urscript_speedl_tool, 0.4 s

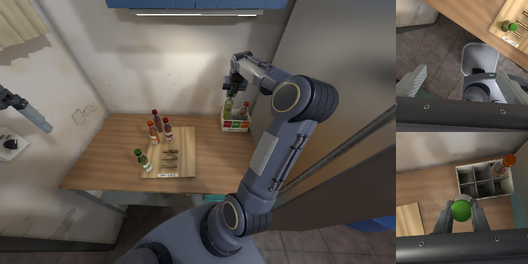R 181 404 636, 5 91 41, 99 0 -12, 25. L -425 232 198, 0 100 0, 91 0 42, 110. Base. Head -25 48. Camera 706, 0 75 67, 100 0 0

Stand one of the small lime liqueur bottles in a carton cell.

speedl(in_tool([0.133, 0.101, 0.056, 0.00, 0.00, 0.00]), a=5) # right
rq_move(255) # right
speedl(in_tool([0.000, 0.001, 0.000, 0.00, 0.00, 0.00]), a=5) # left
rq_move(0) # left
set_base([0.000, 0.000, 0.000])
set_head([0.00, 0.00])
